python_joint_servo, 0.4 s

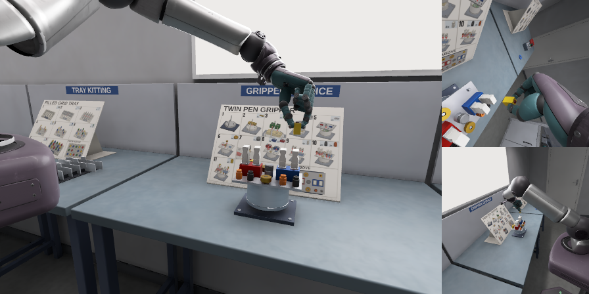R joints -15 56 -50 70 -6 56 40, 597 -252 240, -41 -23 -88, 47 -88 0, 2, tips 16 35 124, 16 59 126, 7 45 63, -10 43 56, -22 42 51. Torso joints 786. Base. Camera 38 -441 311, 78 59 -23, 60 -80 1
arm.servo_j([-0.266, 0.973, -0.877, 1.228, -0.103, 0.973, 0.702])
arm.gripper.move(0.002)
arm.move_thumb(0.016, 0.035, 0.124)
arm.move_index(0.016, 0.059, 0.126)
arm.move_middle(0.007, 0.045, 0.063)
arm.move_ring(-0.010, 0.043, 0.056)
arm.move_little(-0.022, 0.042, 0.051)
torso.move(0.786)
base.move(0.000, 0.000, 0.000)

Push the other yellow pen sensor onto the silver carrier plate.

arm.servo_j([-0.160, 1.255, -0.830, 0.895, -0.014, 1.180, 0.913])
arm.gripper.move(0.000)
arm.move_thumb(0.021, 0.065, 0.110)
arm.move_index(0.022, 0.029, 0.110)
arm.move_ring(-0.011, 0.043, 0.055)
